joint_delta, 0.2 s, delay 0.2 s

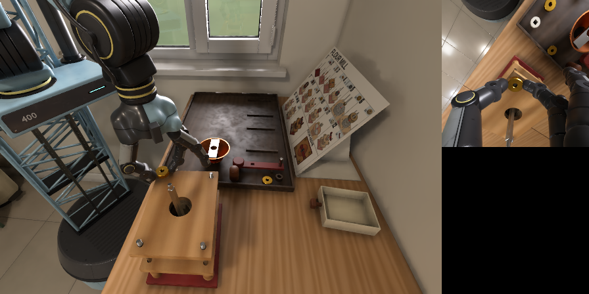R joints 10 24 16 119 -11 38 -54, 610 35 1022, 0 0 -100, 38 93 0, 24, tips 0 -25 176, 30 94 177, 0 22 178, -30 94 176. Torso joints 555. Camera 912 -141 1364, -46 60 -66, 81 59 -3

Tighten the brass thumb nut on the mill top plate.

R500500500500499501499509t500495500i500502499m500506500r500502499
